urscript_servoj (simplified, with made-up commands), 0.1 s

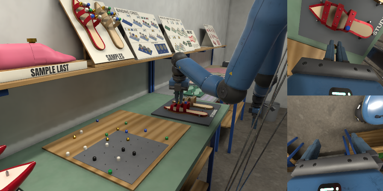R joints 86 0 70 0 -70 -86, 102 -538 680, 0 0 -100, 0 100 0, 94. L joints -31 12 98 9 -102 136, 454 -50 922, 5 -21 -98, -98 -21 0, 11. Torso joints 745. Base. Camera 82 894 1243, 51 -81 -28, -85 -53 0
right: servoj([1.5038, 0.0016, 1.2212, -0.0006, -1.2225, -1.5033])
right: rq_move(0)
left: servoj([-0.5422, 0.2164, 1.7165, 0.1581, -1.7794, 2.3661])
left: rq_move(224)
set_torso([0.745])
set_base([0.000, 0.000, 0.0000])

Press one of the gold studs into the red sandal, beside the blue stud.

left: servoj([-0.6431, 0.2980, 1.6238, 0.1416, -1.7914, 2.3492])
left: rq_move(255)
set_base([0.000, 0.000, 0.0001])
